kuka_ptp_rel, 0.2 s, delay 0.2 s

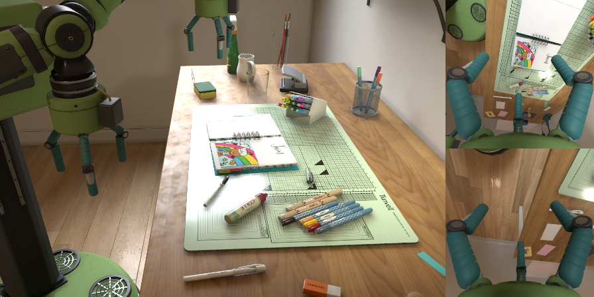R joints 90 11 -74 86 -91 106 -105, 469 5 192, 0 0 -100, 0 100 0, 102. L joints 30 116 -17 111 116 -95 12, 309 456 268, 0 0 -100, 0 100 0, 102. Torso joints 630. Camera 997 -246 544, -60 63 -49, 73 68 -1

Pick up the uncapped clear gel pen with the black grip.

R: PTP_REL {A1 -0.14, A2 -0.95, A3 -0.14, A4 -2.99, A5 1.95, A6 -1.82, A7 0.05}
R: GRIP(61.9)
L: PTP_REL {A1 1.56, A2 -0.56, A3 -5.33, A4 2.40, A5 -2.12, A6 3.81, A7 2.84}
L: GRIP(62.0)
